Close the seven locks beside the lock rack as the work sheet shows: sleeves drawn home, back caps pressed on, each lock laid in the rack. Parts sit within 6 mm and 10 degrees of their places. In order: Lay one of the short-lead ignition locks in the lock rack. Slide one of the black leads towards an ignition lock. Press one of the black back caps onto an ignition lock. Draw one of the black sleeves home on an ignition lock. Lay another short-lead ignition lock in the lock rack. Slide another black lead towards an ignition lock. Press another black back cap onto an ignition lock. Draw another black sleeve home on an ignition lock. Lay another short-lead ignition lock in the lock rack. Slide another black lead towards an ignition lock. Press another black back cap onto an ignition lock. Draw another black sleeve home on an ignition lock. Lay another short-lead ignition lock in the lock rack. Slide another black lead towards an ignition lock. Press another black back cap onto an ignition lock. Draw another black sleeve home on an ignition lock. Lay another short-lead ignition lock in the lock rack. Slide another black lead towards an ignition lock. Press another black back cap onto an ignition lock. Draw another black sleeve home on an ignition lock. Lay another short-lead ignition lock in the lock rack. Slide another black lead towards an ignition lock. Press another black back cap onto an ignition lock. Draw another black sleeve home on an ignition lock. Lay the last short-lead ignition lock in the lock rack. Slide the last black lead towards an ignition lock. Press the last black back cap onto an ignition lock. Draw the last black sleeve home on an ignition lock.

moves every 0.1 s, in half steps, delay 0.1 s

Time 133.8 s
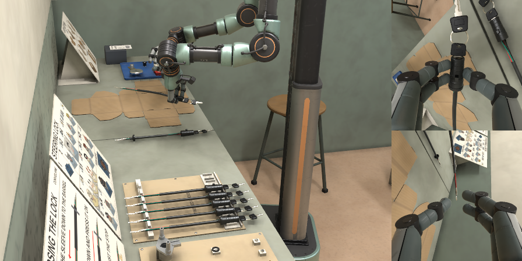C524 R459653754459526413490403476016t500483645i512516647m488516647e558611799 L485667694510585552466552422015t500517645i512484647m488484646e558609657

R487494510502516514500 L526516389480480498500
R492494506499510509500 L527516391480482500500
R497498503500504504500 L528514392482482499500
L528512392482482499500
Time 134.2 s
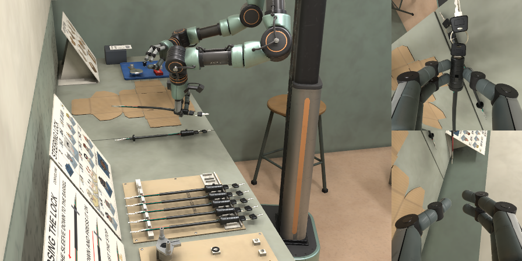C524 R455652756447521418498403476016t500483645i512516647m488516647e560612798 L489671671505591541478541411015t500517645i512484647m488484646e564602640

L529510394482480499500
L531510393481480497500
L532510393481482497500
L531508395482482499500
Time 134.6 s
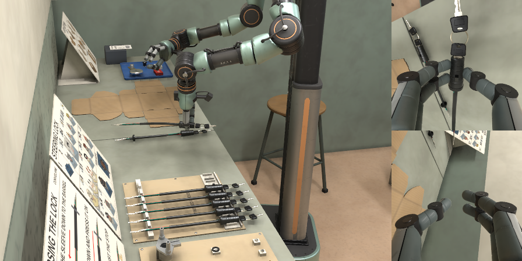C524 R455652756447521418499403476016t500483645i512516647m488516647e560612798 L495674648502595530491530405015t500517645i512484647m488484646e569591625

L534506392482482499500
L534504392482482499500
R503498503 L537506393482482499500
L537506393482482499500
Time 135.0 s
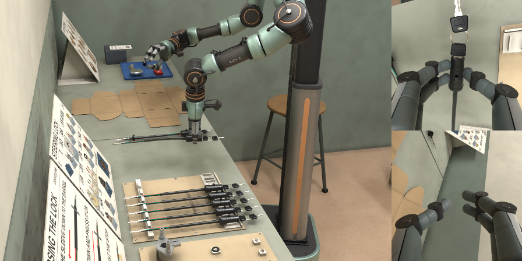C524 R455652756447521418499403476016t500483645i512516647m488516647e560612798 L501676626500598518504518402015t500517645i512484647m488484646e570578614

L538508395481482497500
L536512400482482499500
L533520410484484498500
L528524427487488499500
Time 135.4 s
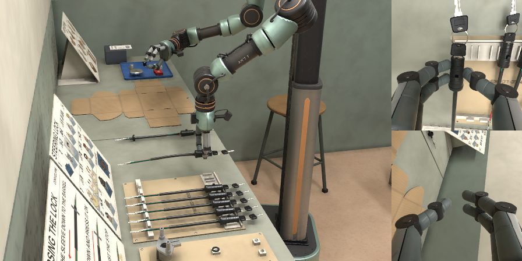C524 R455652756447521418499403476016t500483645i512516647m488516647e560612798 L508679604499600506517506402015t500516645i512484647m488484646e570570609

L518528455491492499500
L509524481
L504514498
hold
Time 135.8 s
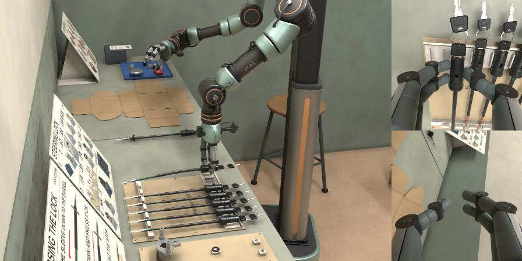C524 R455652756447521418499403476016t500483645i512516647m488516647e560612798 L512684593500600500523500403015t500516645i512484647m488484646e570574611

hold
hold
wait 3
R502498504 L502496504
hold
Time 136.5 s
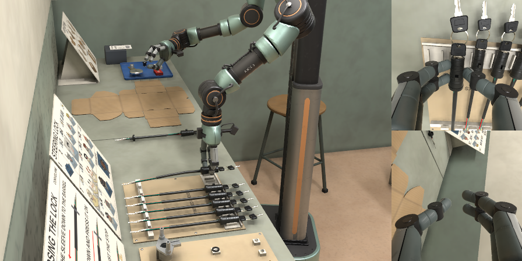C524 R455652756447521418499403476016t500483645i512516647m488516647e560612798 L512685593500600500523500403015t500516645i512484647m488484646e570575612

hold
hold
L503504501
L503512501
L503522501
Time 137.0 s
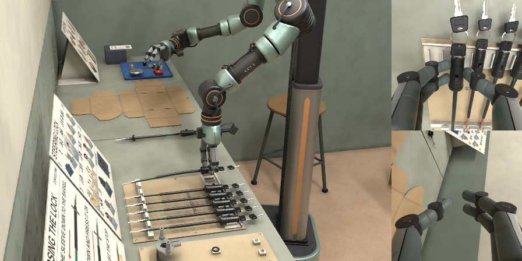C524 R455652756447521418499403476016t500483645i512516647m488516647e560612798 L512685593500600500523500403015t500516645i512484647m488484646e570575612

L501526502
L503526501
L503522503
L505516502
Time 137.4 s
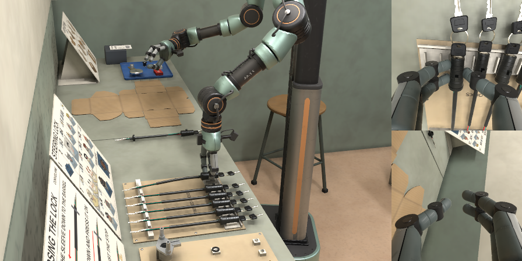C524 R455652756447521418499403476016t500483645i512516647m488516647e560612798 L512691593500600500523500403015t500516645i512484647m488484646e569581616

L505510502t500482492i500515494m500514494
Lt500494498i500505499m500505499
Lt500501500i500499500m500499500
Lt500502500i500498500m500498500
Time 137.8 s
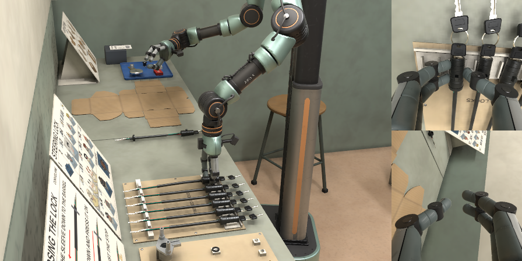C524 R455652756447521418499403476016t500483645i512516647m488516647e560612798 L512693593500600500523500403016t500517645i512484647m488484646e568584618

L501498502t500502500i500497500m500497500
hold
Li500498500
hold
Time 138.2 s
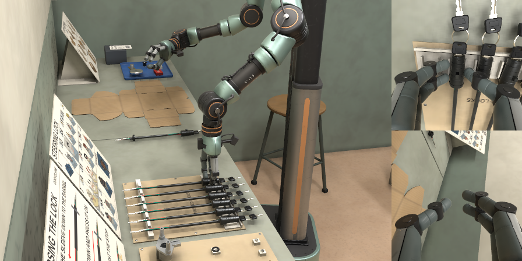C524 R455652756447521418499403476016t500483645i512516647m488516647e560612798 L512694593500600500523500403022t500520645i512481647m488481647e568584618

Lt500501500
hold
Lt500501500i500499500
Lm500499500
hold
L503494501
L503482501
L502468504
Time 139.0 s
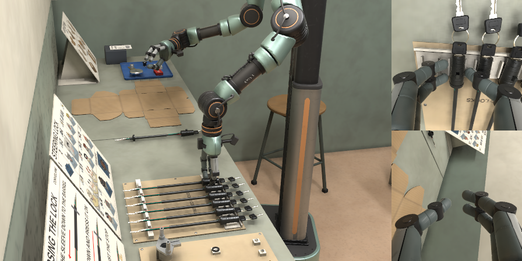C524 R455652756447521418499403476016t500483645i512516647m488516647e560612798 L512693593500600500523500403024t500521645i512479647m488480647e568584618

L496450526
L492440551t500502500i500499500m500499500
L487456582
L482478601
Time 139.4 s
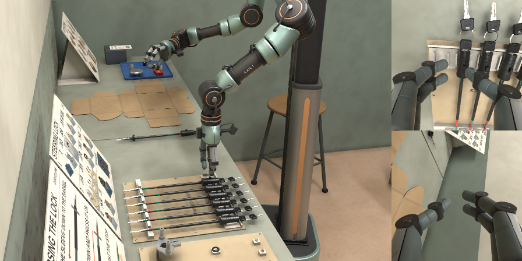C524 R455652756447521418499403476016t500483645i512516647m488516647e560612798 L511685598500600499523499403025t500521645i512479647m488479647e571575612

L478494612502498499500
L479498609
L478500612
L478498607
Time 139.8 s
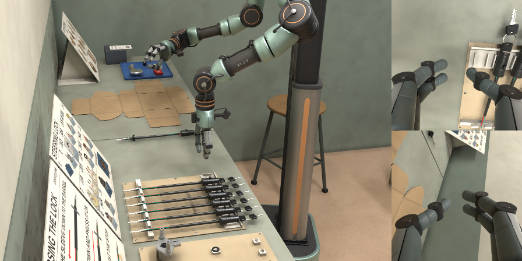C524 R455652757447521418499403476016t500483645i512516647m488516647e560612798 L507682619500600500523500403027t500523645i512478647m488479647e574581617

L479498609
L481498608
L480498611
L479498609
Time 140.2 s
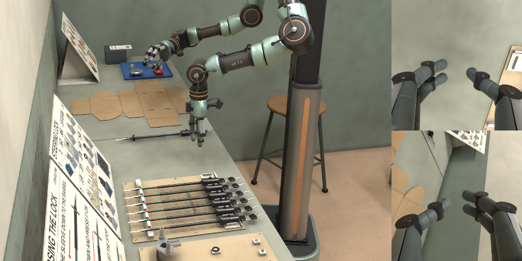C524 R455652756447521418499403476016t500483645i512516647m488516647e560612798 L502683641500600500524500403027t500523645i512478647m488479647e576595632

L480498611
L481498608500498500500
L480500606
L480502606
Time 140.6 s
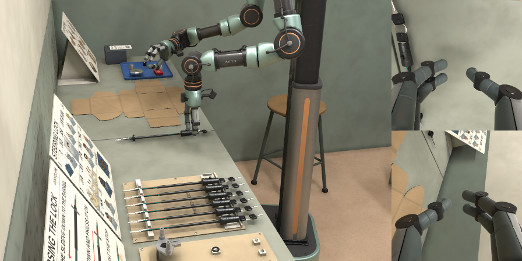C524 R455652757447521418499403476016t500483645i512516647m488516647e560612798 L498682663500600500524500403027t500523645i512478647m488479647e575606654

L482506599
L484510581
R502498499 L490514552
L497516528
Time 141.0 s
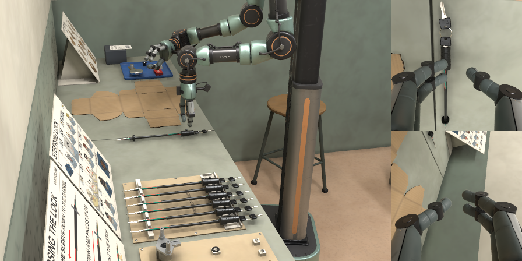C524 R455652757447521418499403476016t500483645i512516647m488516647e560612798 L494684683500600500524500403027t500523645i512478647m488479647e572611676

L501512508
hold
hold
hold
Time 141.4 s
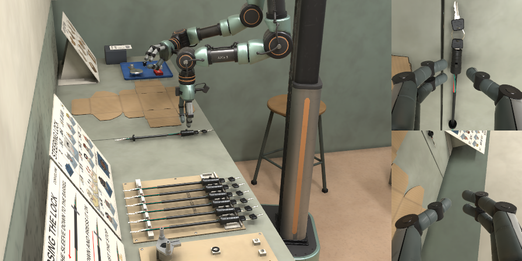C524 R455652757447521418499403476016t500483645i512516647m488516647e560612798 L493686686500600500524500403027t500523645i512478647m488479647e571611680

hold
hold
L501500497
hold
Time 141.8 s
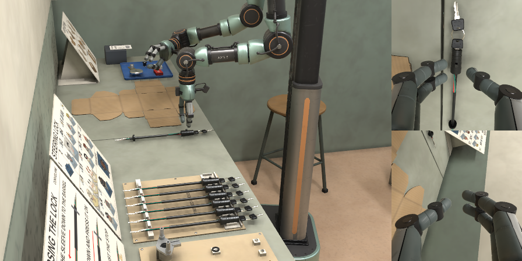C524 R455652757447521418499403476016t500483645i512516647m488516647e560612798 L493686686500600500524500403027t500523645i512478647m488479647e571611680

hold
hold
L503506501
L503516501
L503528501
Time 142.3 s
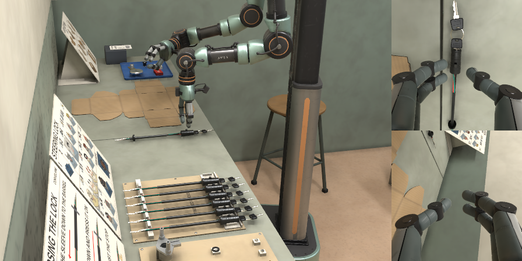C524 R455652757447521418499403476016t500483645i512516647m488516647e560612798 L493687686500600500524500403027t500523645i512478647m488479647e571611680

L502534499
L502534499
L502530499
L503520501
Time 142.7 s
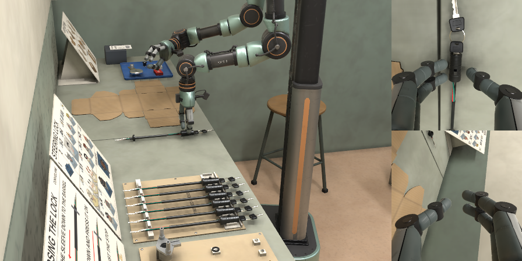C524 R455652757447521418499403476016t500483645i512516647m488516647e560612798 L493694686500600500524500403027t500523645i512478647m488479647e569611680

L503512501
hold
L502502499
hold
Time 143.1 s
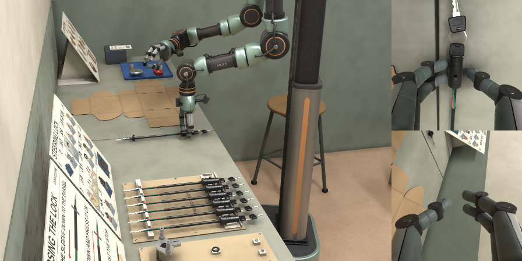C524 R455652757447521418499403476016t500483645i512516647m488516647e560612798 L493697686500600500524500403027t500523645i512478647m488479647e568611680

Lt500492500i500509500m500509500
Lt500498499i500503499m500503499
Lt500490497i500509497m500509497
Lt500498499i500502499m500502499
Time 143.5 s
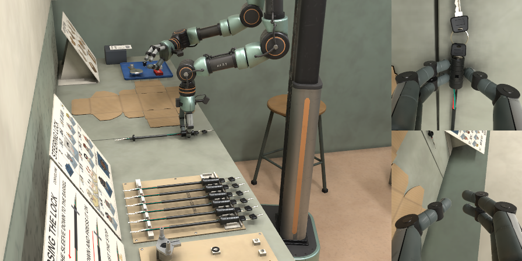C524 R455652757447521418499403476016t500483645i512516647m488516647e560612798 L493697686500600500524500403020t500519645i512483647m488482647e568611680

Lt500489497i500509498m500508498
Lt500481493i500515495m500515495
Lt500477489i500519492m500519492
hold
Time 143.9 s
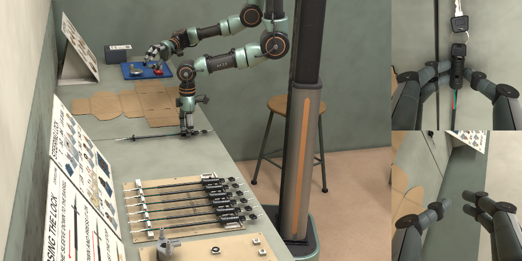C524 R455652757447521418499403476016t500483645i512516647m488516647e560612798 L493697686500600500524500403016t500517645i512484646m488484646e568611680

Lt500478489i500519492
hold
hold
L502490499502500506500
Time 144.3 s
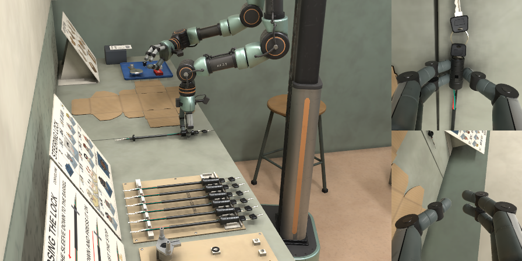C524 R455652757447521418499403476016t500483645i512516647m488516647e560612798 L493697686500600500524500403015t500517644i512484646m488484646e568611680

L502480499507502510500
L504464498513502520500
L504448498520504526500
L499440509524508527500
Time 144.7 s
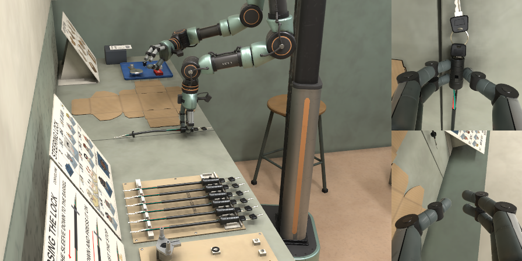C524 R455652757447521418499403476016t500483645i512516647m488516647e560612798 L493692686491599506523508403015t500517644i512484646m488484646e573611677

L492440523525514524500
L481450543526522515500
L474460557525530507500
L469466565522534501500
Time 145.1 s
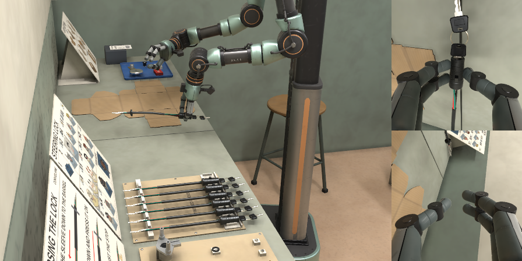C524 R455652756447521418499403476016t500483645i512516647m488516647e560612798 L491681692480594526509528404015t500517644i512484646m488484646e581608671

L474470566521534498500
L476470567521534498500
L478470561519534498500
L481470558519534498500
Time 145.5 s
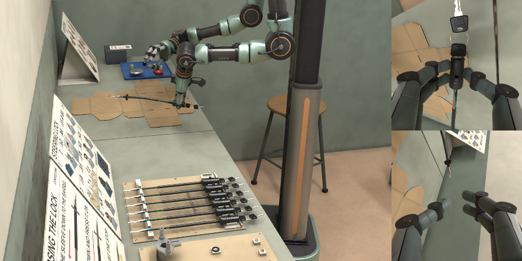C524 R455652757447521418499403476016t500483645i512516647m488516647e560612798 L485675706489590543487541410015t500517644i512484646m488484646e572611674

L481468556521534498500
L483466553520536496500
L484466550520534496500
L486464548521534498500
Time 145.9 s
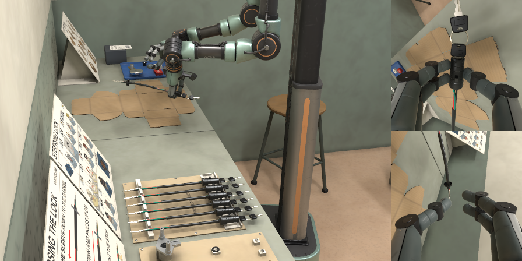C524 R455652757447521418499403476016t500483645i512516647m488516647e561612798 L482669718503583556467553422015t500517644i512484646m488484646e560612678

L488464544521534498500
L491466534516530497500
L496474526513522499500
L498482516508514499500
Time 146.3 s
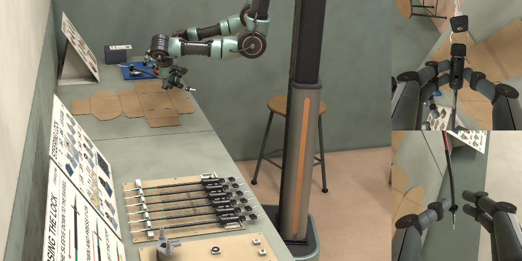C524 R455652757447521418499403476016t500483645i512516647m488516647e561612798 L479662726518575563453563438015t500517644i512484646m488484646e549611682

L499488509506510499500
L500492504
hold
hold
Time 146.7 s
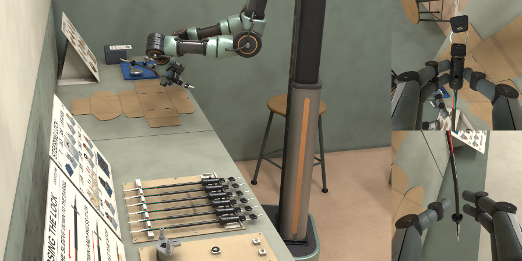C524 R455652757447521418499403476016t500483645i512516647m488516647e561612798 L479660728522573565449565444015t500517644i512484646m488484646e545611683

hold
R497500493501502502500
R493502483
R486504471
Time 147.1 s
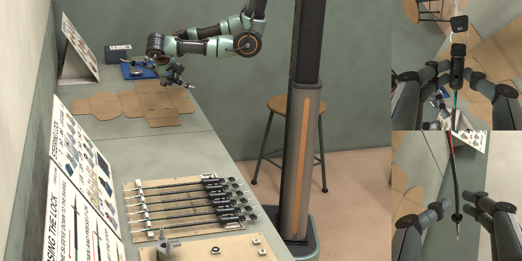C524 R454652756446521419499403475016t500483645i512516647m488516647e560612798 L479660728522573565449565444015t500517644i512484646m488484646e546611683

R483504466500502500500
R484504472
R490502481
hold
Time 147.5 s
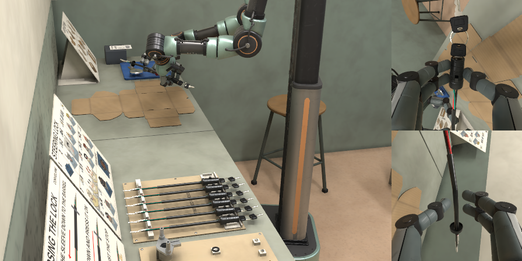C524 R451654750445521419499403475016t500483645i512516647m488516647e557611794 L479660728522573565449565444015t500517644i512484646m488484646e546611683

R501498497
hold
Rt500504500i500495500m500495500
hold
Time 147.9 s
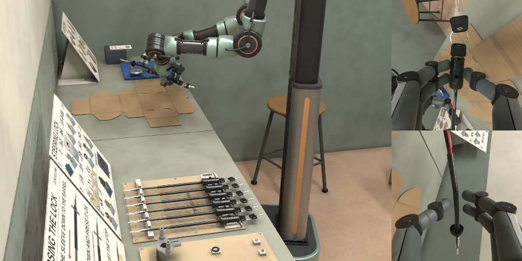C524 R450654749445521419499403475016t500483645i512516647m488516647e556611793 L479660728522573565449565444015t500517644i512484646m488484646e546611683

Rt500504500i500495500m500495500
Rt500504501i500494500m500495500
Rt500504500i500495500m500495500
Rt500499500i500499500m500495500 Lt500479490i500520491m500518493
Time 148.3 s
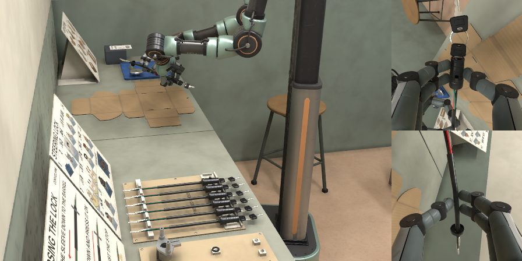C524 R450654749445521419499403475006t500488646i512510647m488511647e556611793 L479660728522573565449565444015t500517644i512484646m488484646e546611683

Rt500504498i500497498m500497498
Rt500508496i500494497m500496497
Rt500512495i500492497m500495497
Rt500510496
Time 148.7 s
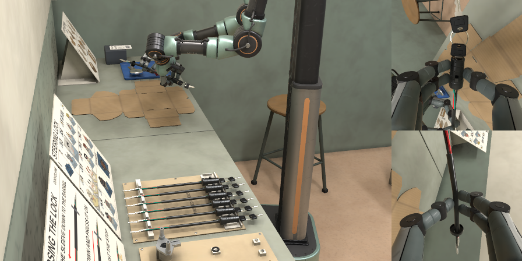C524 R450654749445521419499403475004t500488645i512509647m488509646e556611793 L479660728522573565449565444015t500517645i512485646m488484646e546611683

R506500498m500493497
R513500494
R523504488
R533506481
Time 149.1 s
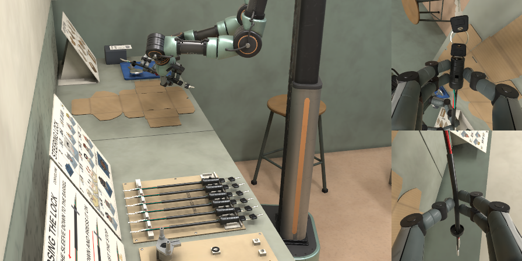C524 R452654749445521419499403475003t500489645i512509647m488509646e557611793 L479660728522573565449565444015t500517645i512485646m488484646e546611683

R540508476
R542508476
R534506479
R524504485
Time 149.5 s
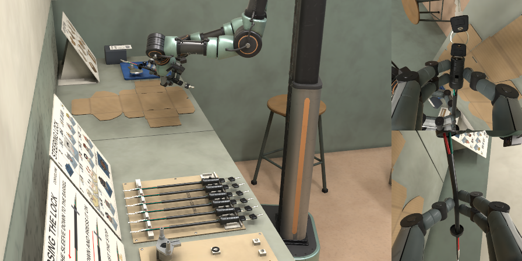C524 R459656744445521419499403475003t500489645i512509647m488509646e563611789 L479660728522573565449565444015t500517645i512485646m488484646e546611683

R514502492t500505498i500496498m500497499
Rt500501500i500500501m500499500
Rt500498500i500502500m500502500
Rt500497500i500503500m500503500
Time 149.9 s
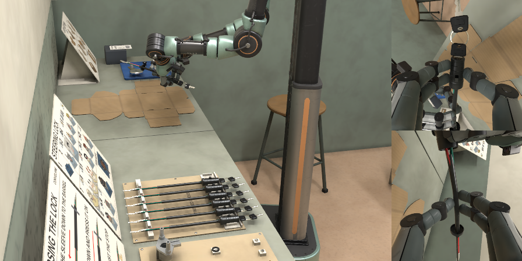C524 R461656743445521419499403475005t500488646i512510648m488510647e566611788 L479660728522573565449565444015t500517645i512485646m488484646e546611683

Rt500497499i500503499
Rt500498500m500502500
Ri500503500m500502500
Ri500502500
